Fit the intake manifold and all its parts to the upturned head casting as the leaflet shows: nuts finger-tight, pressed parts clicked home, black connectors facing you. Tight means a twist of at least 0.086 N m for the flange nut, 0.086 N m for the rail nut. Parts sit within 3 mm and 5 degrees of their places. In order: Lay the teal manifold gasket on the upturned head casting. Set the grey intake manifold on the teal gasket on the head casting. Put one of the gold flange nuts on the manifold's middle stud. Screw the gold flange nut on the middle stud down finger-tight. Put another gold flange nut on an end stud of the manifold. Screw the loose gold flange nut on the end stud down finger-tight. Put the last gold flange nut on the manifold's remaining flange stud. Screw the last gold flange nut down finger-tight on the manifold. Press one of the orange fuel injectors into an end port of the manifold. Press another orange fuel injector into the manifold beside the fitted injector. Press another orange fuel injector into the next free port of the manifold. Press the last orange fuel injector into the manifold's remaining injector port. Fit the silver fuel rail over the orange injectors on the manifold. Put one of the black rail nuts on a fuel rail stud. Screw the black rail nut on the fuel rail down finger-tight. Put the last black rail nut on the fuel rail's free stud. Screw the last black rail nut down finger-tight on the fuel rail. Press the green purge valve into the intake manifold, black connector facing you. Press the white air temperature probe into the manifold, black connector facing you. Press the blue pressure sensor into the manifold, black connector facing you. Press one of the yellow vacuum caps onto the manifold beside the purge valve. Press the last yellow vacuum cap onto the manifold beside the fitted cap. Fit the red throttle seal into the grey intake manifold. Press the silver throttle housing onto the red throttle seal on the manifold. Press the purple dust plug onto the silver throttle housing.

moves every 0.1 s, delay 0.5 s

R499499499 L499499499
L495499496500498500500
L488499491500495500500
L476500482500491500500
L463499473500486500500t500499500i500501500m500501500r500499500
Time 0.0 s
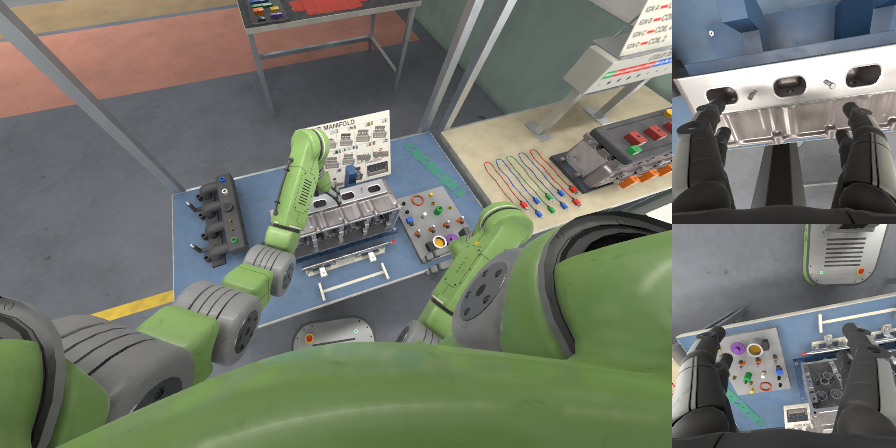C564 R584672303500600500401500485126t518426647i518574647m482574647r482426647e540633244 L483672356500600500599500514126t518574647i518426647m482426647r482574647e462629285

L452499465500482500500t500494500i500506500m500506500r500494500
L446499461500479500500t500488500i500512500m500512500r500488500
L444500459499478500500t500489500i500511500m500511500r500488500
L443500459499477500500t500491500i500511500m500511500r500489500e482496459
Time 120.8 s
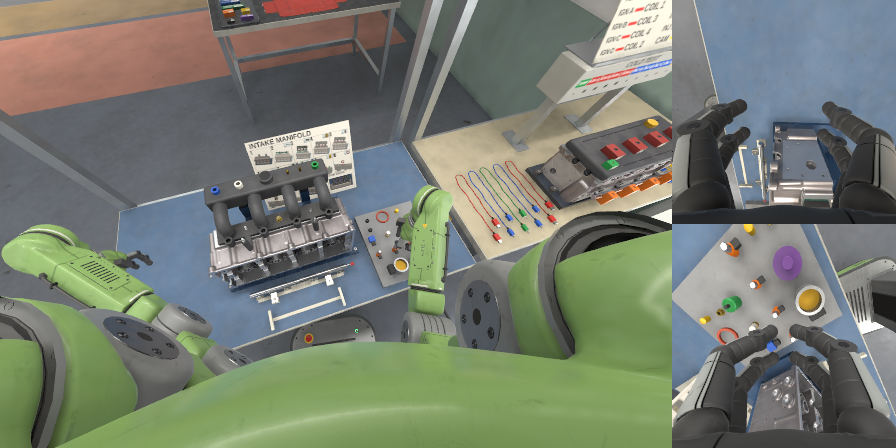C564 R560692329497600505473504404012t518486647i518514647m482514647r482486646e546638251 L360671289501600500468500595084t518550646i518450647m482450647r482550647e426621251

R549528493500507498500
R537521494500505499500
R524513496501503499500
R512507497
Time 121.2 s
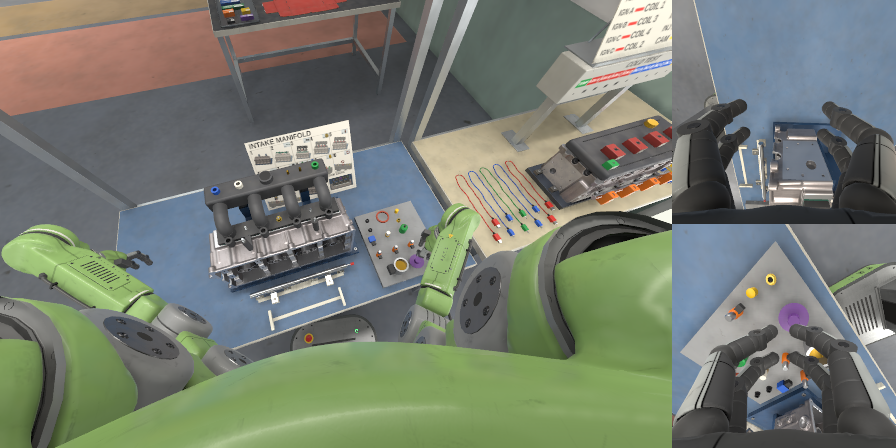C564 R583706325497600506463504407012t518486647i518514647m482514647r482486646e547640253 L360671289501600500468500595084t518550646i518450647m482450647r482550647e426621251

R505502499
R502500499
L500500499
hold
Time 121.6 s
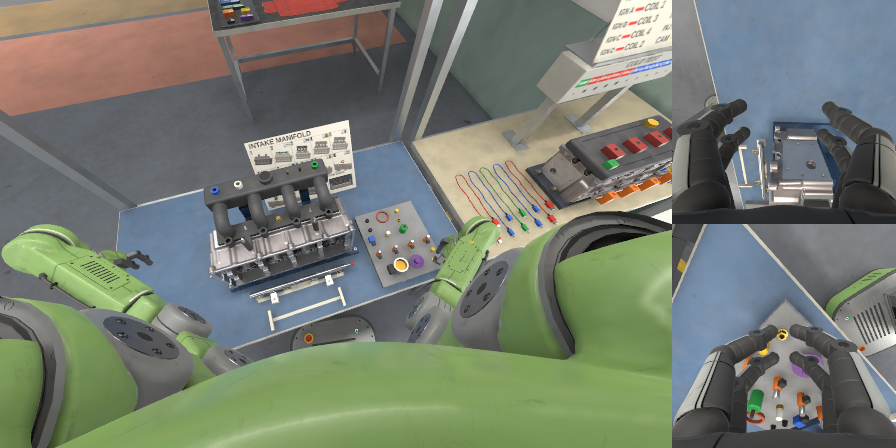C564 R600717323498600506455504411012t518486647i518514647m482514647r482486646e553641260 L360671289500600500468500595084t518550646i518450647m482450647r482550647e426621251

hold
hold
hold
R500500500
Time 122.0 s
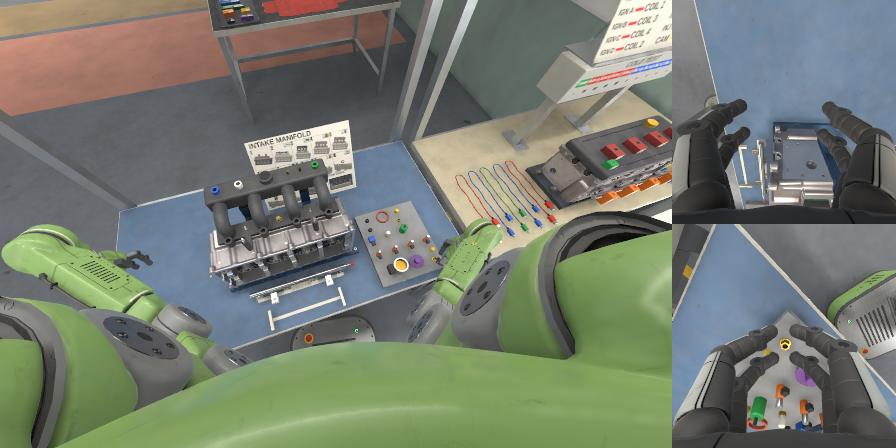C564 R603718323499600507455506411012t518486647i518514647m482514647r482486646e554641261 L360671289500600500468500595084t518550646i518450647m482450647r482550647e426621251

R499500500
R499500500
hold
hold
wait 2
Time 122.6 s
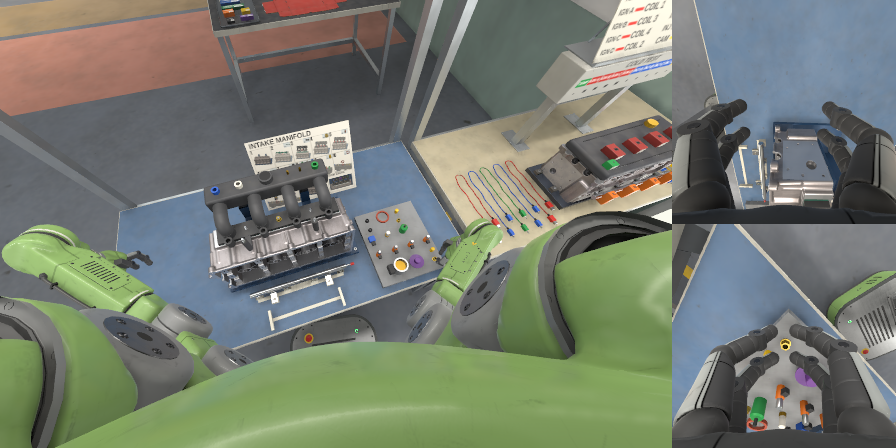C564 R602718323499600507455506411012t518486647i518514647m482514647r482486646e554641261 L360671289500600500468500595084t518550646i518450647m482450647r482550647e426621251

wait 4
R499502499
R499505499
R499510500499501500500
R499513500
R499512500
R500508499
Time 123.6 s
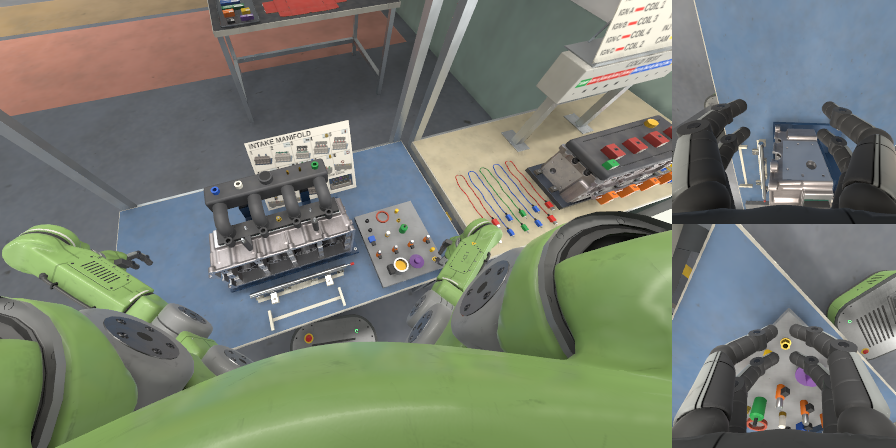C564 R602719323499600507455506411012t518486647i518514647m482514647r482486646e554641261 L360671289500600500468500595084t518550646i518450647m482450647r482550647e426621251

R500504499
hold
hold
Rt500503500i500496500m500497500r500503500
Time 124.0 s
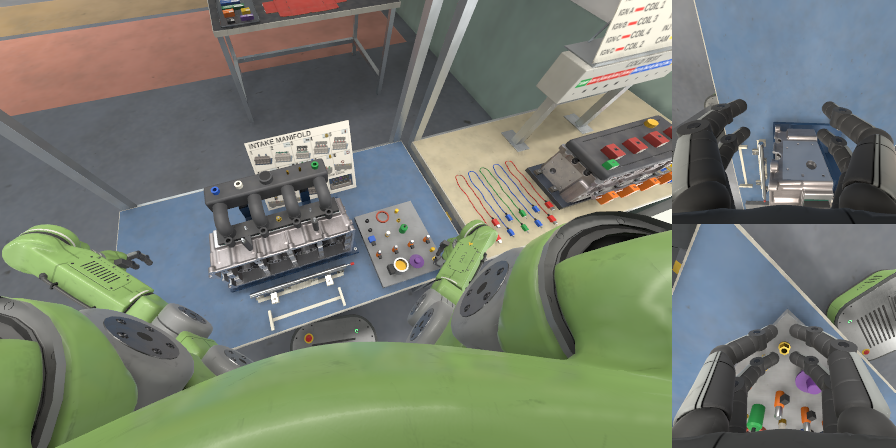C564 R602723323499600506454505411012t518486647i518514647m482514647r482486646e554642262 L360671289500600500468500595084t518550646i518450647m482450647r482550647e426621251

Rt500505500i500494500m500494500r500505500
Rt500505500
Rt500505500i500494500m500494500r500505500
Rt500505500i500494500m500499500r500505500
Rt500504500r500505500
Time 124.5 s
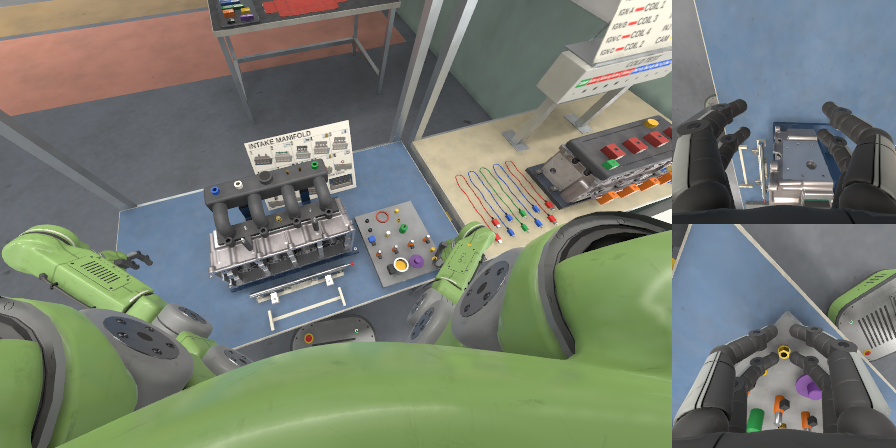C564 R601725323499600506454505411012t518486647i518514647m482514647r482486646e555642262 L360671289500600500468500595084t518550646i518450647m482450647r482550647e426621251

Rt500502499i500496498m500495498r500504498
Rt500503497i500494496m500493497r500505497
hold
R501500499
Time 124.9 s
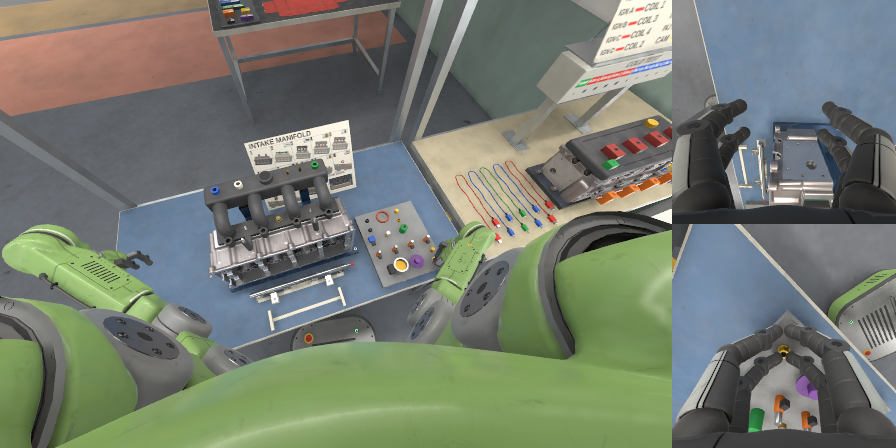C564 R601724323499600506454505411000t518492647i518508647m482509647r482491647e555642262 L360671289500600500468500595084t518550646i518450647m482450647r482550647e426621251

R501495499t500503499m500494498
R499488499
R493479500
R484471500r500505498
R470466500501501500500i500496499
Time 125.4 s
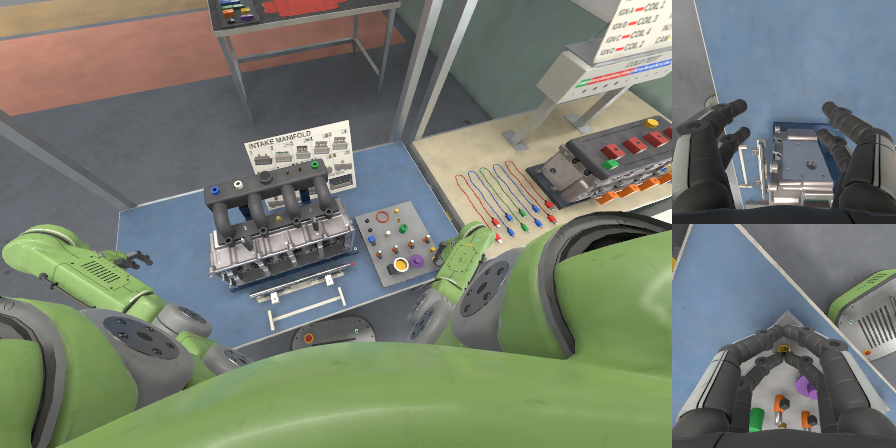C564 R601724323499600506454505411000t518493646i518506646m482508646r482491647e555642262 L360671289500600500468500595084t518550646i518450647m482450647r482550647e426621251

R458464501501502500500
R449464501501503500500i500496498
R445465502
R444466502500502501500t500502499
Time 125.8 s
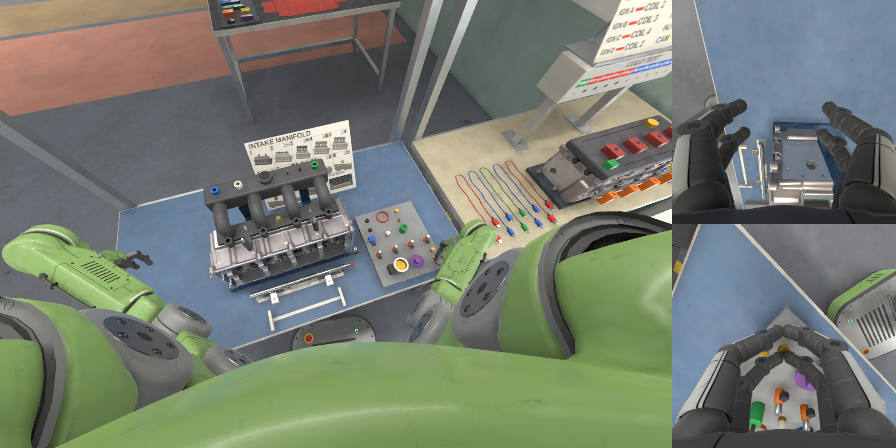C564 R599718323499600506454505411000t518493646i518506646m482507647r482491647e552641259 L360671289500600500468500595084t518550646i518450647m482450647r482550647e426621251

R444465502500503501500
R443465501501503501500
R443465501501503501500
R443465501
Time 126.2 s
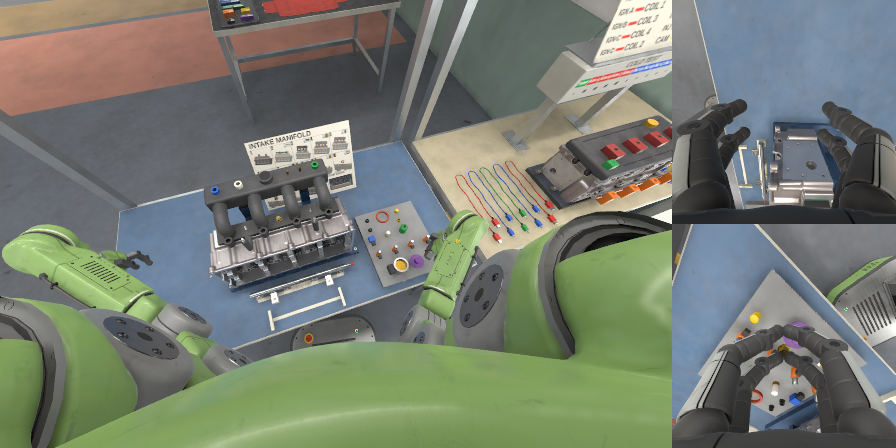C564 R584705323501600507452507413000t518493646i518506647m482507647r482491647e546640252 L360671289500600500468500595084t518550646i518450647m482450647r482550647e426621251

R443465502500502502500
R443465502501503501500
R443465502501503501500
R442465501500503501500
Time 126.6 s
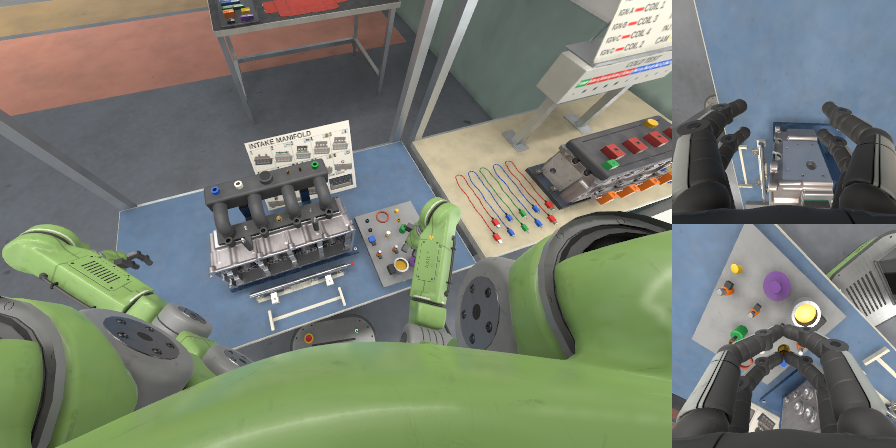C564 R561690324502600508448508415000t518493646i518506646m482507647r482491647e545638244 L360671289500600500468500595084t518550646i518450647m482450647r482550647e426621251

R443465501500503501500
R443465502
R442465502500502501500
R442468501501503501500
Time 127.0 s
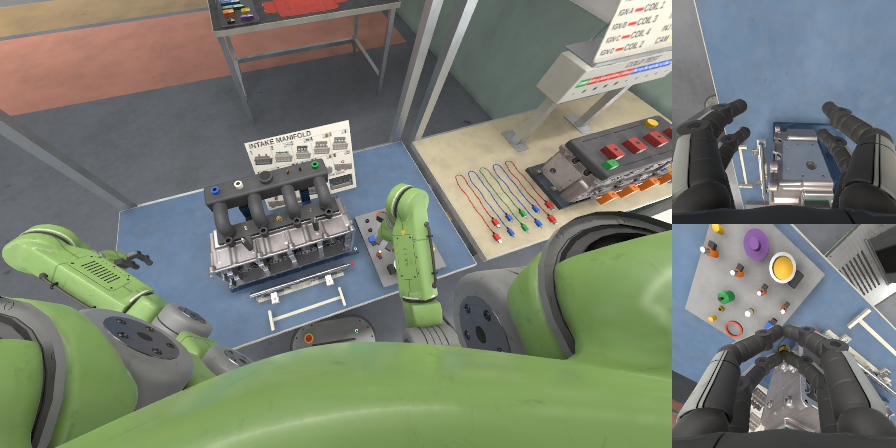C564 R537676325503599510445510417000t518493646i518506646m482507647r482491647e548636246 L360671289500600500468500595084t518550646i518450647m482450647r482550647e426621251

R441472501501503501500
R439480501501503501500
R437487501501503501500
R435494501501503501500
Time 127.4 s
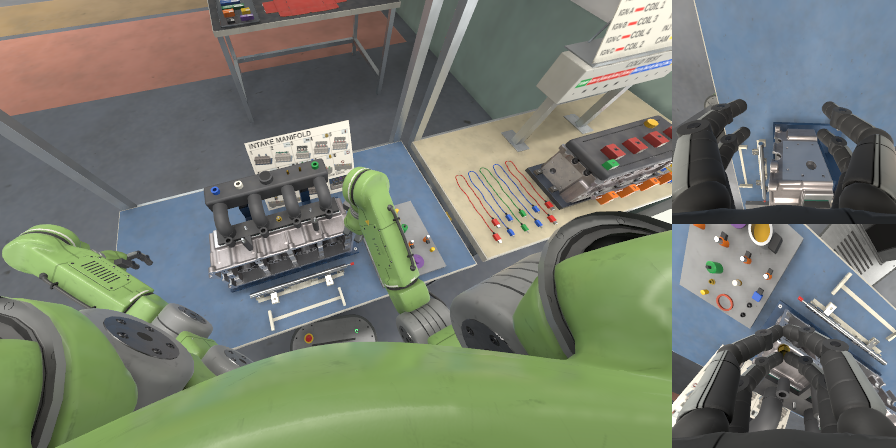C564 R513661326503599511442511419000t518493646i518506646m482507647r482491647e544630257 L360671289500600500468500595084t518550646i518450647m482450647r482550647e426621251

R434497501501503501500
R434499501501503501500
R435500501501502501500i500497499
R437504501501502501500
